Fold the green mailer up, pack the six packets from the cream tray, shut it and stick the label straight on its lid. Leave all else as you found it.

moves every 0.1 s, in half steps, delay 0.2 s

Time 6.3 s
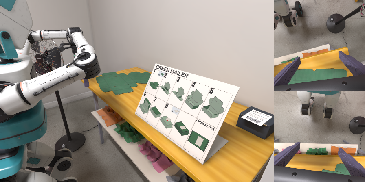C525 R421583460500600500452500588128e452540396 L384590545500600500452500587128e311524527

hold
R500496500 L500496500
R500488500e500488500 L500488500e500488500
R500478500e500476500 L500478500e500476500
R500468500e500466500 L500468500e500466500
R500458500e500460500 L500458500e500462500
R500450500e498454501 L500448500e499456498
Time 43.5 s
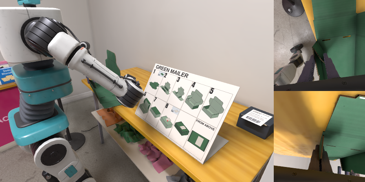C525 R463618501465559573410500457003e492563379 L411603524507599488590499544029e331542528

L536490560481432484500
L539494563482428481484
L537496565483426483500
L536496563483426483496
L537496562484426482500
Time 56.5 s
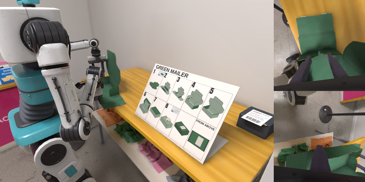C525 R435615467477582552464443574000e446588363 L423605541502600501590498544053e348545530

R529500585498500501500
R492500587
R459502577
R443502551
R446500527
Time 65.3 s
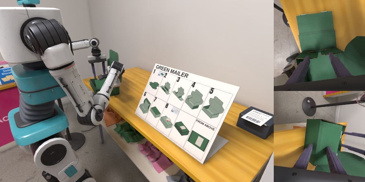C525 R450603493468567567471425560046e452587381 L423604541501600501590498544064e348545530

R500508503493500497494
R500516500488500494500
R498520501480500490500
R498518504471500487504
R498516504464500484490
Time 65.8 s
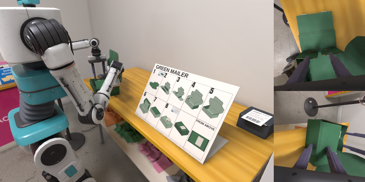C525 R450605493470571563469430565046e453586385 L423604541501600501590498544064e348545530

R500516503460500482500
R501516502460500482500
R503518500464500484500
R503518498473500487500
R503516498
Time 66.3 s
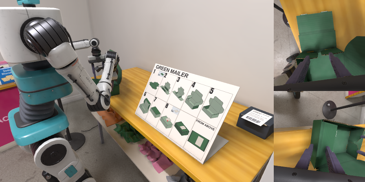C525 R450608494483592536461460583035e457578404 L423604541501600501590499544064e349545530

hold
hold
hold
hold
hold
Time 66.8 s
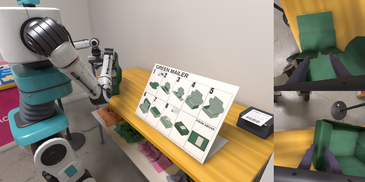C525 R450609493487595529459469586033e457577406 L423604541501600501590499544064e349545530

R500518503479500491507
R501526504461500484500e518450569
R501518504473500487500e542450548
Re557464513
R503504500498500501500e562466500
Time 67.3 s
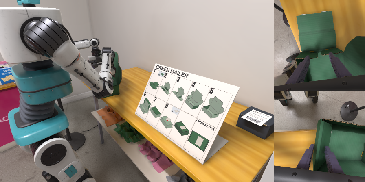C525 R450612494495599511458488590041e461569416 L423604541501600501590499544064e349545530

Re579452500
Re564452500
Re556454502
Re551450505
Re546446506
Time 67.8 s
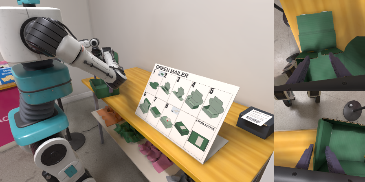C525 R450612494496599511458489590041e477558417 L423604541501600501590499544064e348545530

R498506501494500499508e527444520
R497516500476500490500e481446556
R497526502457500482496e429450589
R500524497457500482500
R503514490471500487471
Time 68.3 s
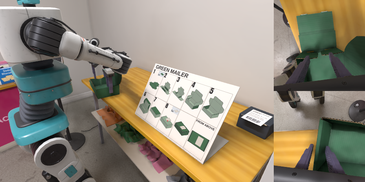C525 R450615494503600493458507590049e475543429 L423604541501600501590499544064e348545530

R507510485484500492500
R507508483491498494466
R510508480492500496500
R506510488492500496490
R503512498501500502490
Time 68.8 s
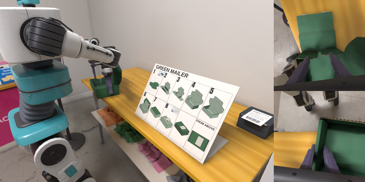C525 R451616491510597479459523588020e468541434 L423604541501600501590498544065e348545530

R501514502516500508490
R501514504524500512490
R499512506527500513500
R498504504520500510493
hold
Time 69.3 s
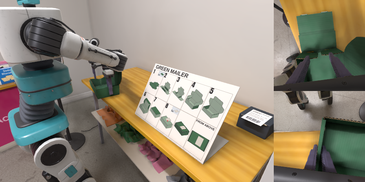C525 R451618492503600497457504590011e479546425 L423604541501600501590498544064e348545530

hold
R500504500498500501500
R500504500500500503497
hold
R500504500498500501500
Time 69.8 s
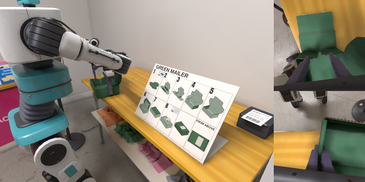C525 R451618492501600500457500590009e480547423 L423604541501600501590498544064e348545530

hold
L494516499498500501487
L494500499
L496474498500500503465
L502452482494500492500
L508446457486502478460
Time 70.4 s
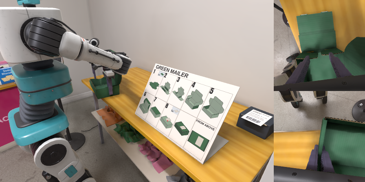C525 R451618492501600500457501590009e480547423 L423604540500600500590500544059e348544531

L514462433479502464500
L519478414473502453491
L526486402472502451500
L532492398473500456500e426496477
L537502401473500460500
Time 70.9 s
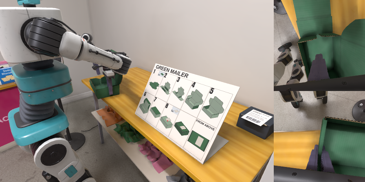C525 R451618492501600500457501590009e480547423 L426593524530594484587480545000e330543528

L540510405475502462500
L540514409476502463500
L538514416478500466500
L530522432485500476500
L519534454493500487500
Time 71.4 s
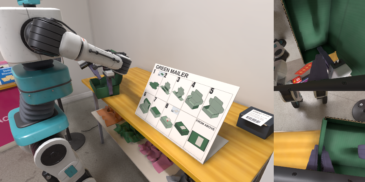C525 R451618492501600500457501590009e480547423 L436594498561571464576460551000e320548520

L512538476496500495500
L506536491
L500528497
R500504500500500503505 L499522498
R500504500500500503504 L498524501
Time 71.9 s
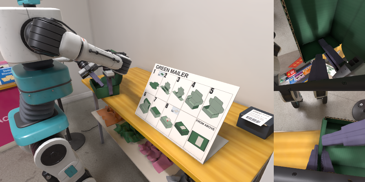C525 R451618492501600500457501590009e480547423 L440603489567563461573456553000e320554517

hold
hold
hold
R500500503500500500500
R501500502500500500495
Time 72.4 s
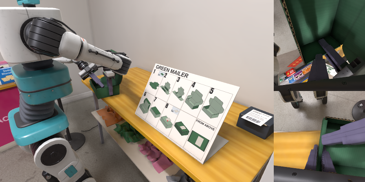C525 R451618492500600500457500590013e480547423 L440603489568562460572456554000e320554516

hold
R500500500500500500497
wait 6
L497510502
L495494504
L491476509504498505500
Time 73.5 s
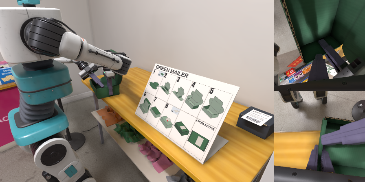C525 R451618492500600500457500590009e480547423 L440603489568562460572456554000e320554516

L489456515504494505500
L482460533501482514500
L475474555498466528500
L469482569500454537500
L467484573501448542500
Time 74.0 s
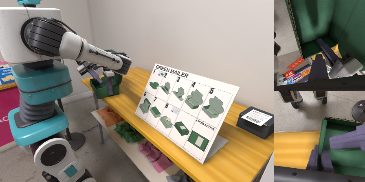C525 R451618492500600500457500590009e480547423 L437595494565569468570463561000e318546520

L470486571501452539500
L476490562500458534500
L482494540499472523500
L492498516500488510500
hold
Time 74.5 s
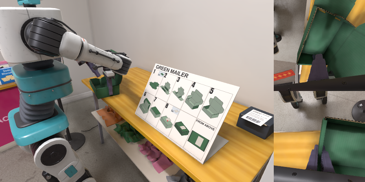C525 R451618492500600500457500590009e480547423 L429591513547588492547483587000e324544525

hold
hold
hold
R502498499
hold
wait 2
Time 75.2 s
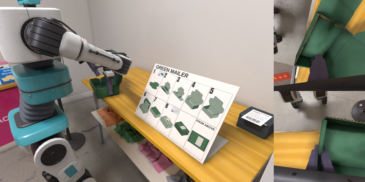C525 R451618492500600500457500590009e481547423 L428591514545589494545484588000e325544525

Re508480504
Re517456513
Re519442516
Re516440515
R500498500e510438517
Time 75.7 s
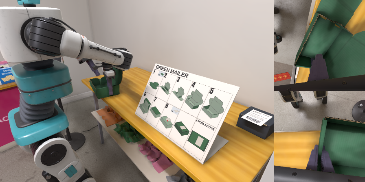C525 R451618492500600500457500590009e483539425 L428591514545589494545484588000e325544525

Re502438520
Re498436518
Re492438520
Re488440518
Re489456513
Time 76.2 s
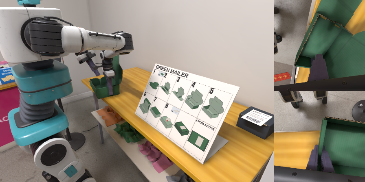C525 R451618492500600500457500590009e484522430 L428591514545589494545484588000e325544525

hold
hold
R500500500
R502500499 L502500499
L503500498500502500500 B501500502
R500500497500502500500 B501500505
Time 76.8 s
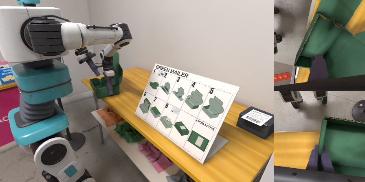C525 R451618492500600500457501590009e482517432 L428591514545589494545484588000e325544525

R501500494 L500502497 B502500507
R501500492 L503500493500502500500 B502500508
R503500490500502500500 L506500491 B503500510
R505500487500504500500 L508500490500504500500 B504500512
R505500487500504500500 L508500487 B504500513
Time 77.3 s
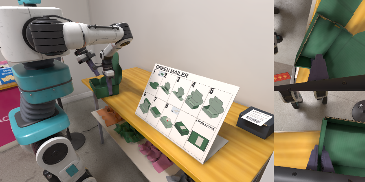C525 R450618492500600500456500590009e484516435 L427591514544589494544484588000e323545524

R507500486500504500500 L511500488500504500500 B504500515
R509500480500506500500 L512500485500506500500 B505500516
R509500480500506500500 L514500484500506500500 B505500518
R511500479500506500500e516488488 L516500483500506500500 B505500519
R512498477500506500500e514482489 L518500483500508500500 B506500520
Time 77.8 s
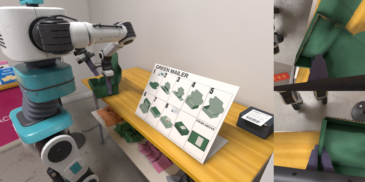C525 R449618493500600500456500590009e488515439 L426591514545589494543484589000e323547522

R513498474500508500500e516488488 L517500481500508500500 B506500521
R515500473500508500500 L521500479500508500500 B506500522
R514500472500508500500 L520500478500508500500 B506500523
R517498471500508500500 L523500479500508500500 B507501523
R517500472500508500500 L523500480500508500500 B507501523
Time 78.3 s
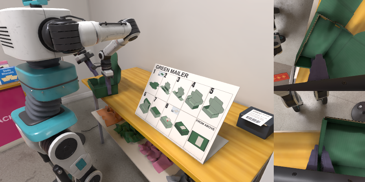C525 R448618493500600500454500589009e492511446 L425591515545589495543484589000e322551520

R518500472500508500500 L523500478500508500500 B507500523
R517500470500510500500 L524500476500510500500 B507500524
R517500469500510500500 L527500476500510500500 B507500524
R518500469500508500500 L526500479500508500500 B506500523
R519500471500508500500 L524500478500508500500 B506500522
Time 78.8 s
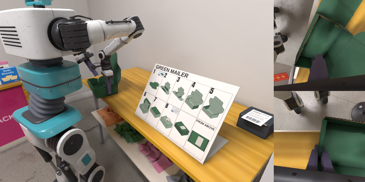C525 R448618494500600500454500589009e497510454 L425591515544589495542484589000e323555519

R517500470500510500500e518490485 L523500477499510498500 B506500522
R516500473500510500500e516488486 L525500479499510498500 B506500521
R517500474500508500500e520490483 L523500480500508500500 B506500520
R517498474500508500500e518494484 L523500480500508500500 B506500519
R516498475500508500500e518492484 L522500481500508500500 B505500518
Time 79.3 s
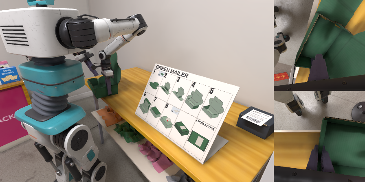C525 R448618494500600500454500589009e501507462 L425591515545589495542484589000e324557517

R515500477498506501500 L520500482500508500500 B505500516
R515500480500506500500 L519500485500508500500 B504500515
R514500480500506500500 L518500487500506500500 B504500513
R510500481500506500500 L516498488500506500500 B503500512
R511500485500506500500 L516498488 B503500510
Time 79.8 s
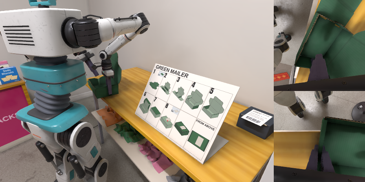C525 R449618493500600500455500589009e504506467 L426591515545589494543484589000e326558516

R510500488500506500500 L514500489500504500500 B502500508
R508500490500504500500 L511500492500504500500 B502500506
R506500491500502500500 L509500494500504500500 B501500504
R505498493500502500500 L507500497
R505498495 L506500497500502500500
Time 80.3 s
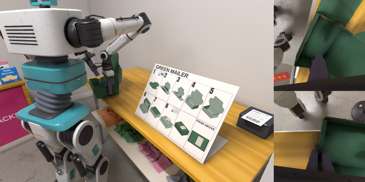C525 R450618492500600500456500590009e506506469 L427591514545589494544484588000e328559516

R504500497500502500500 L504500497
R502500500 L504500499
hold
L500500500
hold
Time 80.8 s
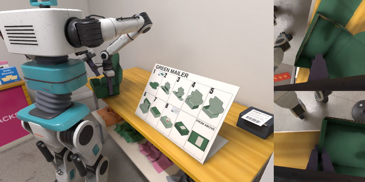C525 R451618492500600500457500590009e507506468 L429591514545589494545484588000e329559516

hold
R505500495500498500500 L495502507498488500500
R511500486500494500500e517512484 L490506514494474499500
R520500476500488500500e535520469 L483510526488456500500
R529500470500484500500e538520462 L476514535484442501500
R530500466500482500500e539518458 L473514540484434501500
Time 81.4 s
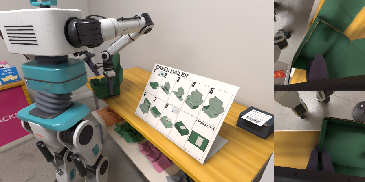C525 R454618489500600500453500588009e511508464 L426592517545589498527489596000e326560514

R528498466500484500500e533506461 L471514540484430501500
R522498475500488500500e525506469 L471516542482428499500
R515500485500492500500e518508476 L469516543484430499500
R508500490 L462520536492442500500
R502500498 L450524528500456498500
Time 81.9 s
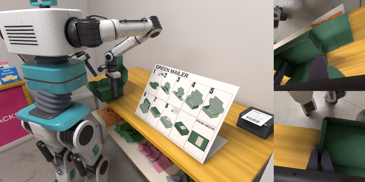C525 R461618481500600500441500581009e519511455 L417597529541590514457506590000e321565509

L433530521510470498500
L420536517520484496500
L417540512523494493500
L422544505522498490500
L431550503517500484500
